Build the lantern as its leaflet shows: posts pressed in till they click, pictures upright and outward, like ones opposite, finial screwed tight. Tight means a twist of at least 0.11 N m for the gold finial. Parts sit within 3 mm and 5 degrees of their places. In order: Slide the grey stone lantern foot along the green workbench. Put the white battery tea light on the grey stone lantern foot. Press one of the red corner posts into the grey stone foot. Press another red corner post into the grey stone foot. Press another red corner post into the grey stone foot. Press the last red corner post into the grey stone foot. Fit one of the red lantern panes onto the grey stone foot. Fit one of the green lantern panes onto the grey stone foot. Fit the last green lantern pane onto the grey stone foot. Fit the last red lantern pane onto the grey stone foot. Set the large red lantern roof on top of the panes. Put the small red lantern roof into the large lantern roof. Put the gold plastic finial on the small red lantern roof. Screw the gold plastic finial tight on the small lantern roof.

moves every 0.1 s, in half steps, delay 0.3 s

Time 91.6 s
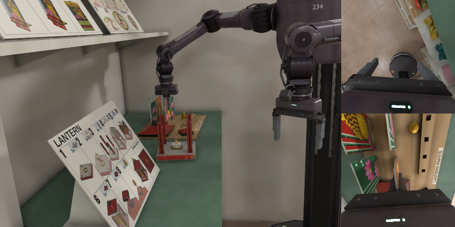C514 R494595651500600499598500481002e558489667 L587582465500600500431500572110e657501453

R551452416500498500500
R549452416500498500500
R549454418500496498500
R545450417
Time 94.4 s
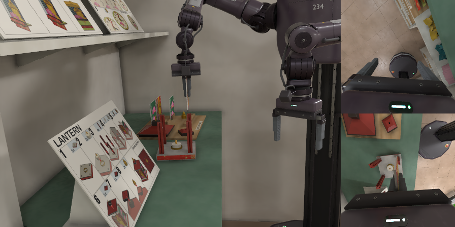C514 R515564561500600500600500492002e537459623 L586583465500600500431500572110e657501453

R501510490
R501508496
R500508500
R502506502
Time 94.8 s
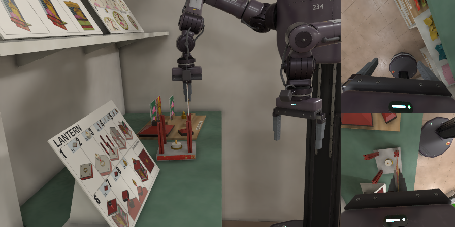C514 R515567555500600500600500494002e535459617 L587582465500600500431500572110e657500453

R502504500
hold
hold
hold
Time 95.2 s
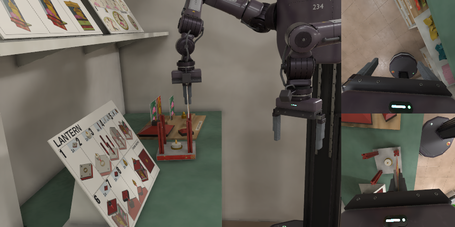C514 R515569554500600500600500494002e535460616 L587582465500600500431500572110e657500453

hold
R502502502
R502504502
R502506502
R502508502
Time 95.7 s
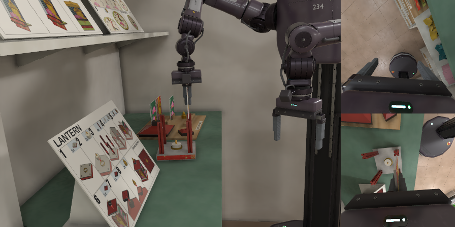C514 R515569554500600500600500494002e535460616 L587582465500600500431500572110e657501453

R504508503
R504508501
R502506500
R502504500
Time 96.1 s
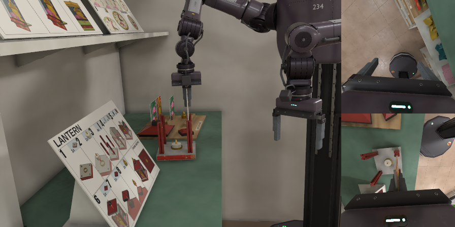C514 R515572554500600499600500494002e534461616 L587582465500600500431500572110e657501453

R504502501
hold
hold
hold
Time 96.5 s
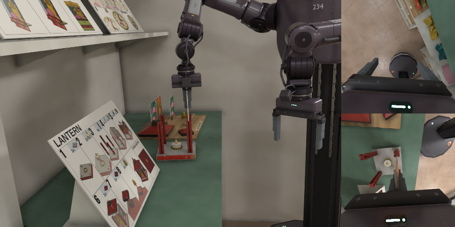C514 R515573554500600500600500494002e534461615 L587582465500600500431500572110e657501453

hold
R502512502
R502528502
R502540500
R502546500
R502548500
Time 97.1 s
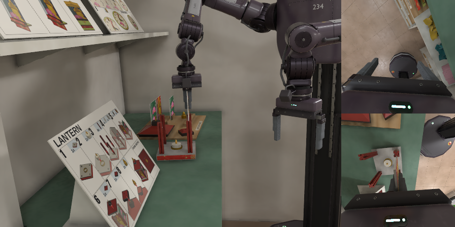C514 R515575554500600500600500494002e533463614 L587582465500600500431500572110e657501453

R504550501
R504550503
R504550503
R502544502
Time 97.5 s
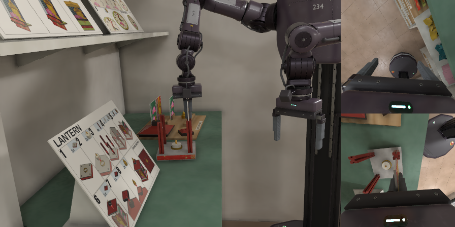C514 R515587554500600500600500494002e531468610 L587582465500600500431500572110e657501453

R502538500e496516471
R502528500e501502464
R502518500e503496464
R502512500e504494470
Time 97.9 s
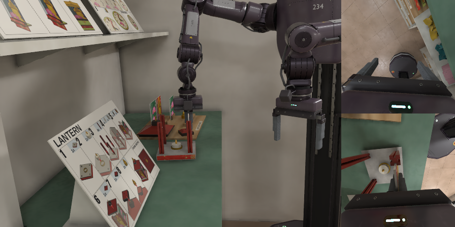C514 R515598554500600499600500494002e529473605 L587582465500600500431500572110e657500453

R502508502e503498474
R500506502e503500480
R500502500e500504484
Re500504488
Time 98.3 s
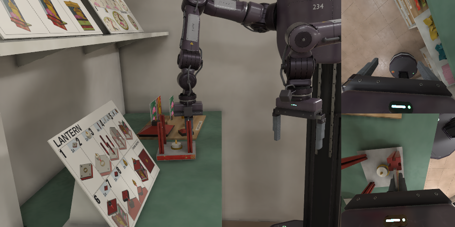C514 R515601554500600500600500494002e530472600 L587582465500600500431500572110e657501453

hold
hold
hold
R502500500500500502515
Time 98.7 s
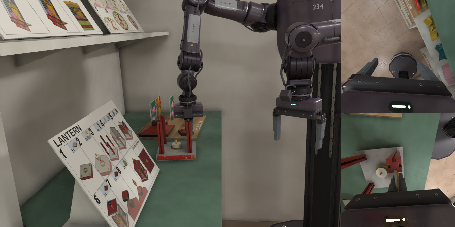C514 R515602554500600500600500494002e530471598 L587582465500600500431500572110e657500453

hold
hold
hold
R502498502
hold
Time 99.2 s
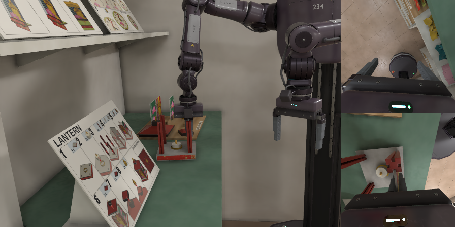C514 R515602554499600499600501494018e530472598 L587582465500600500431500572110e657500453

R502490502
R502476500e500496514
R504454499e501492526
R504434501e507474527
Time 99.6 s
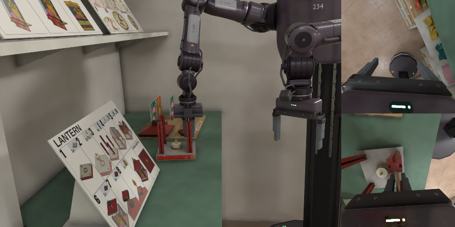C514 R514601554499600500600501494017e530471598 L587582465500600500431500572110e657500453

R501426504e513462524
R502434512500502500500e513466524
R500442528500504498500
R495448550500504498500
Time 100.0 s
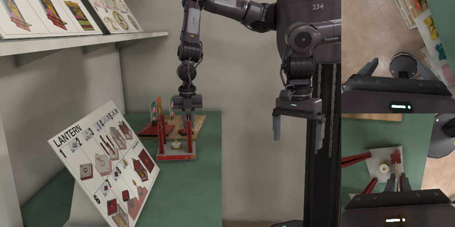C514 R515587555499600499600501494017e532465606 L587582465500600500431500572110e657501453

R488458575502504500500
R484470595
R481488602500504500500
R478508604500506500500
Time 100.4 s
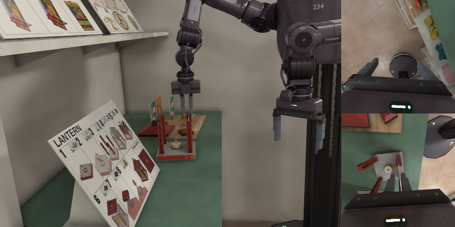C514 R513578565499600500600500491017e536459619 L587582465500600500431500572110e657501453

R476522604502504500509
R479530602502504500500e516520550
R479536600500504500500e516518545
R479536600500504500500e514516534
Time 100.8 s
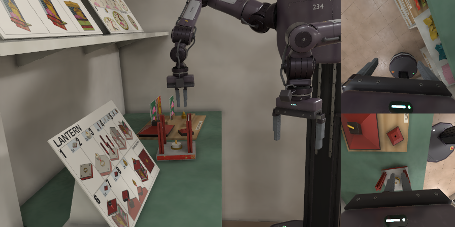C514 R508579587500600499599500488017e540462638 L587582465500600500431500572110e657501453

R479536600502504502500e511514526
R481538596502504502500e507516521
R484538595500504500500e504518517
R483536599500504500500e501514510
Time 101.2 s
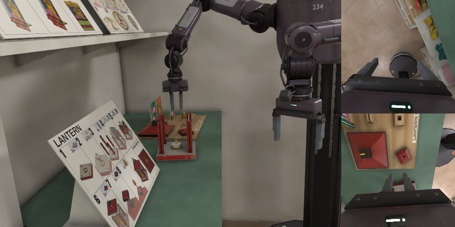C514 R503587609500600499599500485026e544466647 L587582465500600500431500572110e657501453

R483532601
R483530603502504502500
R483530603
R485532601500502500500
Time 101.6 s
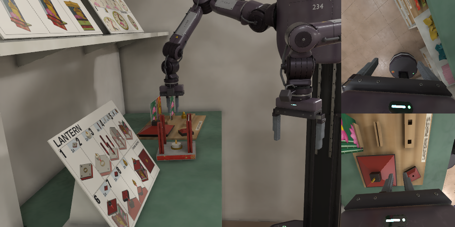C514 R498597634500600499598500482026e545468650 L586582465500600500431500572110e657500453

R488530595500502500500
R489524581
R491516565502502500500
R497508550
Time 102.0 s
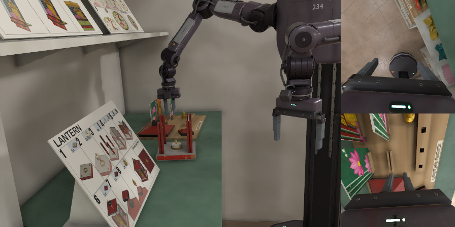C514 R494603653500600499598500481026e545475653 L587582465500600500431500572110e657501453

R502502534500502502500
R505498523
R506496515
hold
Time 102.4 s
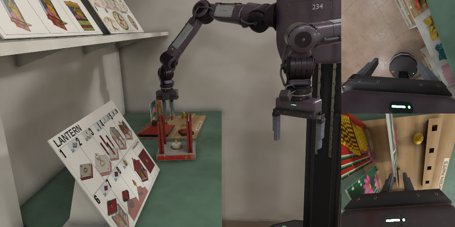C514 R493606665500600500598500479026e546480654 L586582465500600500431500572110e657501453

hold
hold
hold
R506498515
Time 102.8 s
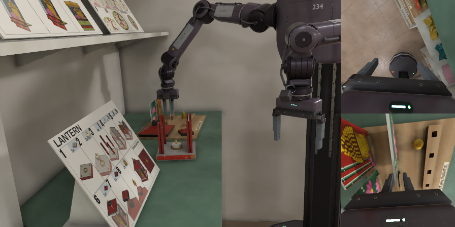C514 R493606667500600500598500479026e546479655 L587582465500600500431500572110e657501453

R510498534
R515498552
R516498563
R517498559
R512496544
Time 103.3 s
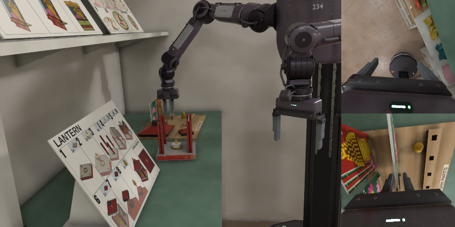C514 R494606671500600499598500479026e546480655 L587582465500600500431500572110e657501453

R508496529
R508498519
R507498511
R504498503
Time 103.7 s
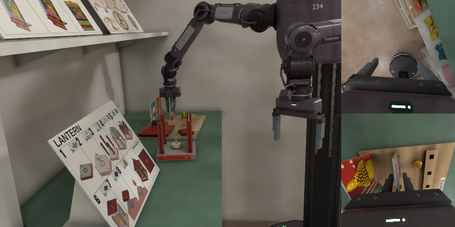C514 R496606683500600499598500479026e547481656 L587582465500600500431500572110e657501453

hold
R504498501500500500474
hold
hold
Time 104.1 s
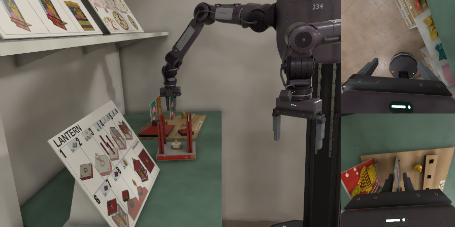C514 R497606685500600499598500479026e547481656 L587582465500600500431500572110e657501453

hold
hold
hold
hold
hold
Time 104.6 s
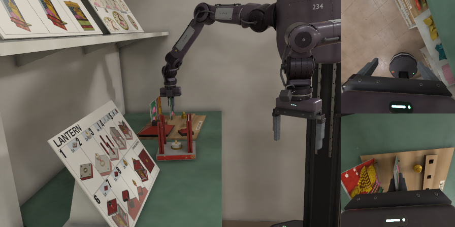C514 R497606685500600499598500479003e547482656 L587582465500600500431500572110e657501453

R504480501
R504464501
R504462501500496500500
R504470497500492500500
R506476489500484500500
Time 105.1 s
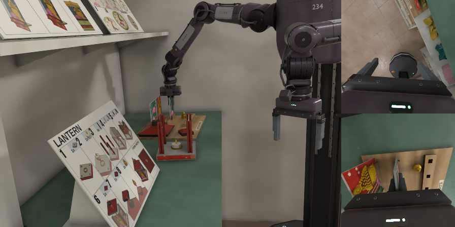C514 R497602685500600500598500479002e547478656 L586582465500600500431500572110e657501453

R507478477500476500500
R510474457500470500500e495462475
R512468437500466500500e492454467
R518464424500462500500
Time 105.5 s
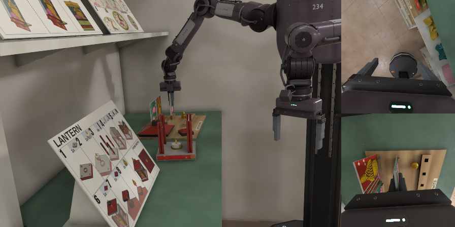C514 R497597681500600500600500494002e547472654 L586582465500600500431500572110e657501453

R519460418500462500500
R520458410500462500500
R519458404498462500500
R519458400498464498500
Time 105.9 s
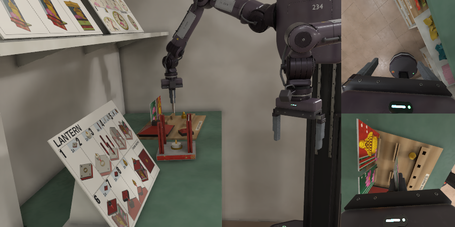C514 R500590666500600500598500518002e547460646 L587582465500600500431500572110e657501453

R519458398500464498500
R525460400500464500500
R527464405498462500500e515466476
R522472410498462500500e516484504
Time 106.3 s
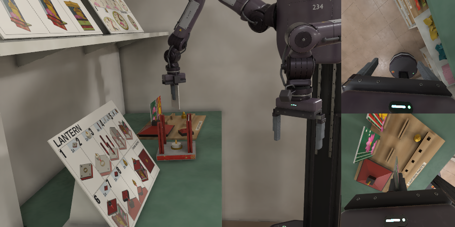C514 R503581645500600500589500545002e549448637 L587582465500600500431500572110e657501453

R514480411498462500500e509504521
R504482406500462500500e498516518
R495478399500464500500e484514496
R494474392500464500500e476514483
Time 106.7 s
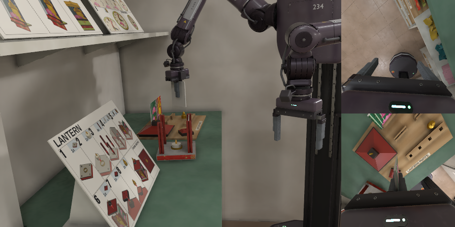C514 R508575624500600499572500569002e553444636 L587582465500600500431500572110e657501453

R498474389500462500500e473512472
R498476393498462500500e472516468
R495478399498464500500e469516458
R495480402498464500500e467520457
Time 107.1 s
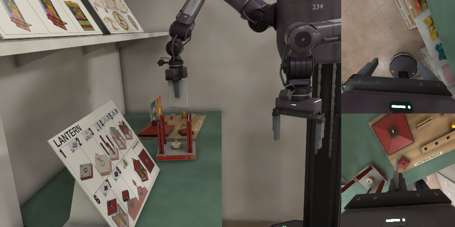C514 R506571601501600500550500587002e549446634 L586582465500600500431500572110e657501453

R494484408500464500500e467526459
R494488427500470500500e473520458
R497492443498476500500e481512461
R501494462498482500500e485510474
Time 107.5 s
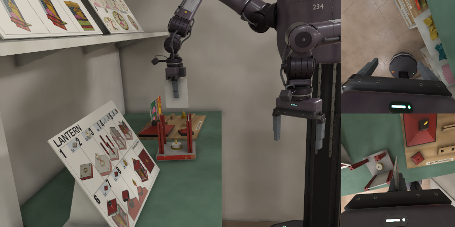C514 R504567579501600500524500597002e543450626 L587582465500600500431500572110e657501453

R501498478500486502500e488512482
R501502490498490502500
R503506496500494500500
R502506500
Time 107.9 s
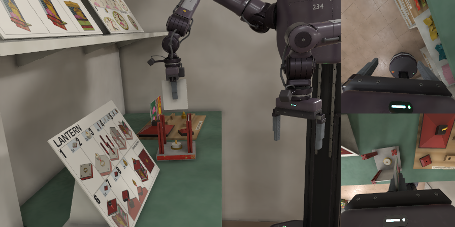C514 R503566570501600500509500600002e540452621 L587582465500600500431500572110e657500453

R500508500
R500506500
R502504500
hold
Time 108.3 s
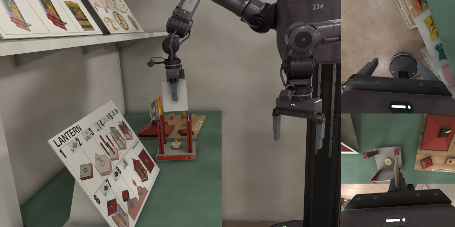C514 R502568569501600500506500600002e539453620 L587582465500600500431500572110e657501453

hold
hold
hold
R502498500
R502500500
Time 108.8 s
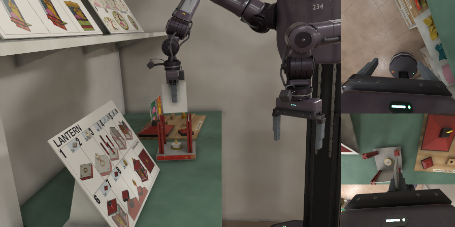C514 R502569569501600500506500600002e539454619 L587582465500600500431500572110e657501453

R502504500
R502506502
R504508503
R504510501
R502510498
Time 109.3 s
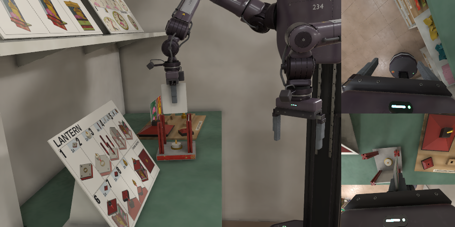C514 R502570569501600500506500600002e538454619 L587582465500600500431500572110e657501453

R502508500
R502506500
R504504501
hold
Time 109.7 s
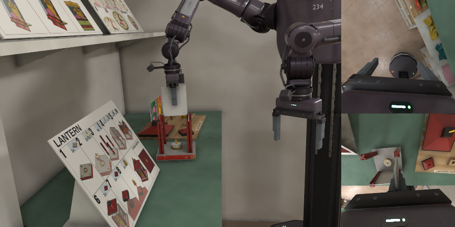C514 R502573569501600500506500600002e537455618 L586582465500600500431500572110e657501453

hold
hold
R502512500
R502526500
R502540502
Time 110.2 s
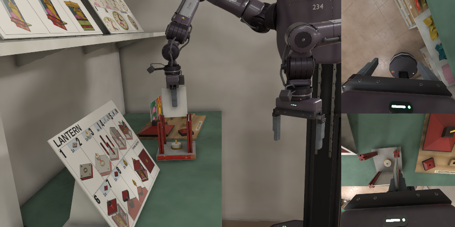C514 R502574569501600500506500600002e537456618 L587582465500600500431500572110e657501453

R502546502
R504550501
R504548501
R504548501
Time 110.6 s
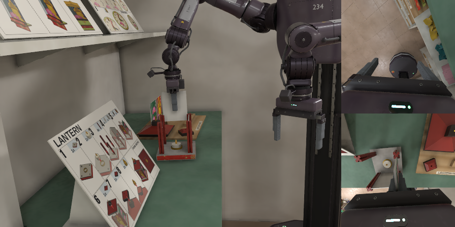C514 R502582570502600500506500600002e534460615 L587582465500600500431500572110e657501453

R504548501
R504542499
R504536499
R502528500
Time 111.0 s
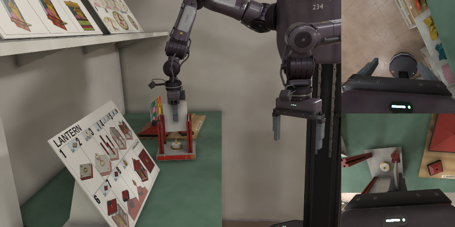C514 R502592569502600500506500600002e531467611 L586582465500600500431500572110e657501453

R502520502
R502512502
R502508502
R502506502
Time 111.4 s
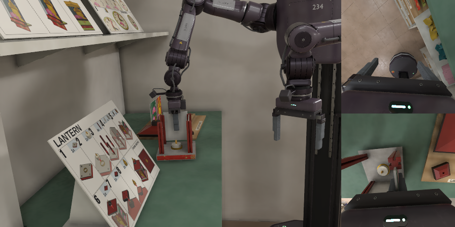C514 R502600569501600500506500600002e530471609 L586582465500600500431500572110e657501453

R502506500
hold
hold
hold
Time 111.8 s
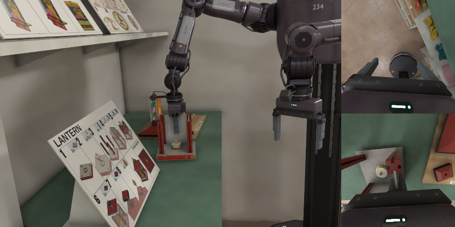C514 R502602569501600500506500600002e529472608 L587582465500600500431500572110e657501453

R502498500500500500500
hold
hold
hold
hold
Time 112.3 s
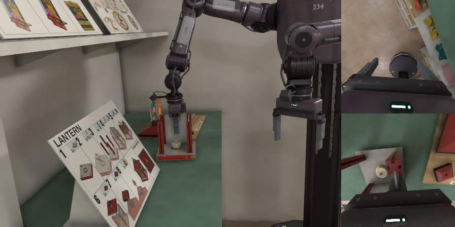C514 R502602569501600500506500600002e529472608 L587582465500600500431500572110e657501453

hold
hold
hold
R502498500500500500515
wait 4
R504498501
R504494501
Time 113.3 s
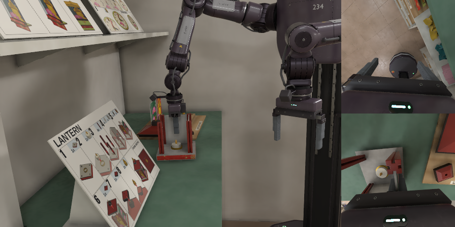C514 R502602569501600500506500600012e529472608 L587582465500600500431500572110e657501453

R504480501
R502464502
R500442502
R502428502500498500500
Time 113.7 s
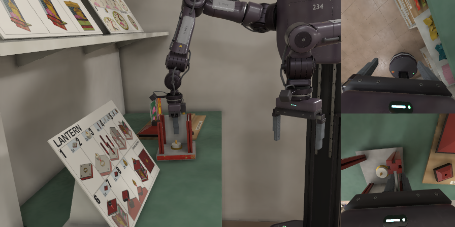C514 R502601569501600500506500600017e530471609 L586582465500600500431500572110e657501453

R505428505500490500500
R511432511500484500500
R519426525500476500500
R529418542500472500500
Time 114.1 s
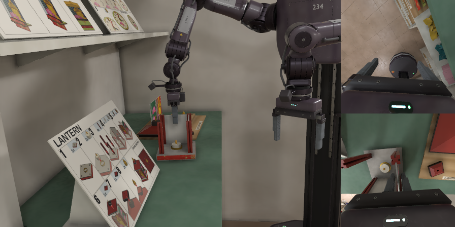C514 R502587570501600500503500600017e533463614 L587582465500600500431500572110e657501453

R537414557500474500500
R542418566500476500500
R547430573502476498500
R550442579502476498500e567460557
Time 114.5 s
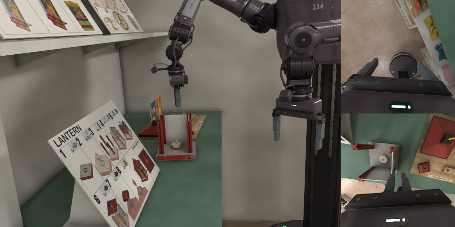C514 R508568580500600499482501598017e542452627 L587582465500600500431500572110e657501453

R549452585502474500500e575464558
R551462589502474500509e576482568
R548484593502472500500e569494561
R544506595502470500500e560504552
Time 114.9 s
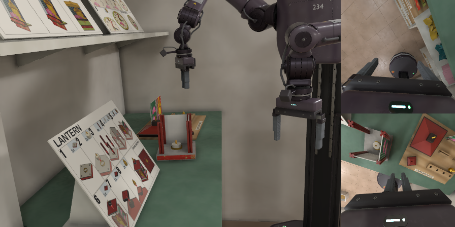C514 R517557595500600499466501594017e558443643 L587582465500600500431500572110e657501453

R535530587502468500500e540506533
R526550580500464500500
R513566570500464498500
R500578564502464500500
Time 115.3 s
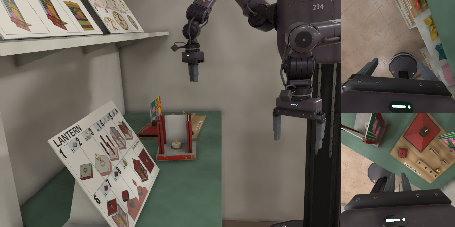C514 R527559616500600499442500582026e573443655 L587582465500600500431500572110e657501453

R481584556502468502500
R462584547500470502500
R445580537500474500500
R432574529500478500500
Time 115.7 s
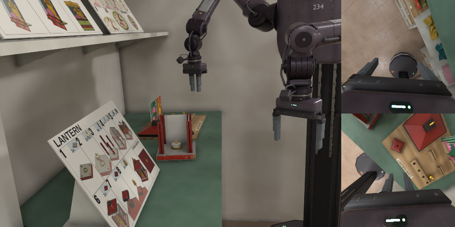C514 R525577630500600500423500564026e567448656 L587582465500600500431500572110e657501453

R418562522500482502500
R409552516502486502500
R402544511502488502500
R402536505500490502500
